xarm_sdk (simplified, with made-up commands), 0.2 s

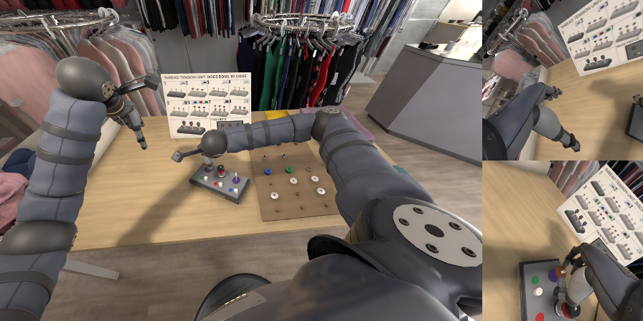R 548 -117 67, 2 0 -100, 100 -5 2, 11, tips 18 29 106, 18 65 108, 6 45 63, -10 42 56, -22 42 51. L 609 47 238, 0 0 -100, -100 0 0, 96, tips 15 12 123, 21 -106 124, 4 -106 125, -13 -107 122, -28 -104 102. Base. Camera 120 -37 547, 59 -32 -74, -47 -88 0
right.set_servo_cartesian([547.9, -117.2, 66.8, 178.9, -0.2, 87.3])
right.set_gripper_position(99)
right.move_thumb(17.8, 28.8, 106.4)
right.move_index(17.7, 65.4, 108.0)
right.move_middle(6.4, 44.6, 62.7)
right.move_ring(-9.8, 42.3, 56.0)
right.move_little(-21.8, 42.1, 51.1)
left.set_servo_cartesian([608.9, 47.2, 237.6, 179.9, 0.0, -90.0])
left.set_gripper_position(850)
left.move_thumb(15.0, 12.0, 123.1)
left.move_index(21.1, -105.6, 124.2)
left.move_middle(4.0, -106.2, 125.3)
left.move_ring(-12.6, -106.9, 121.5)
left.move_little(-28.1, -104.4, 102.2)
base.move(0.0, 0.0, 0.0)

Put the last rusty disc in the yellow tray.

right.set_gripper_position(0)
right.move_thumb(17.3, 32.3, 104.2)
right.move_index(18.4, 60.8, 106.0)
right.move_middle(6.4, 44.6, 62.6)
right.move_ring(-9.9, 42.5, 55.7)
right.move_little(-21.2, 41.3, 51.9)
left.set_servo_cartesian([608.8, 47.1, 237.6, 179.9, 0.0, -90.0])
